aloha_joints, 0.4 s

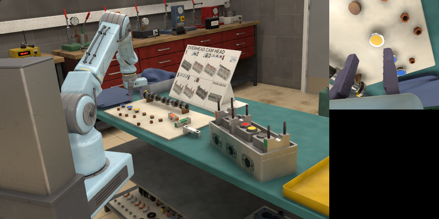R joints -3 54 19 75 -36 63 -34, 670 143 88, 0 0 -100, -68 74 0, 41. Torso joints 504. Base. Camera -688 -627 535, 87 39 -32, 38 -92 -9
[-0.052, 0.951, 0.332, 1.303, -0.632, 1.107, -0.593, 0.56, 0.504, 0.000, 0.000, 0.000]

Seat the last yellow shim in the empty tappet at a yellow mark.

[-0.069, 1.006, 0.322, 1.279, -0.630, 1.063, -0.568, 0.56, 0.504, 0.000, 0.000, 0.000]
